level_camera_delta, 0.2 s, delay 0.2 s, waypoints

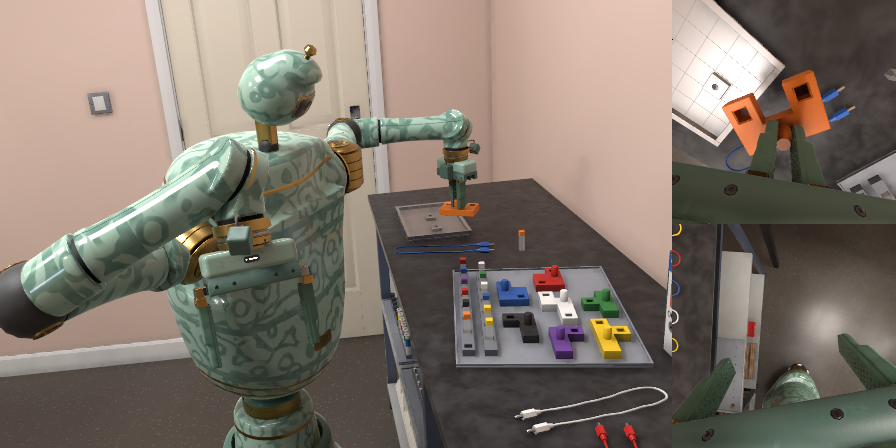R -123 402 733, 10 95 -29, -94 -1 -35, 110. L 277 588 1770, 0 100 -1, 51 -1 -86, 15. Base. Camera 702, -3 33 94, 100 9 0

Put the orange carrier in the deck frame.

R500500500 L462514557500451501485 B500500500
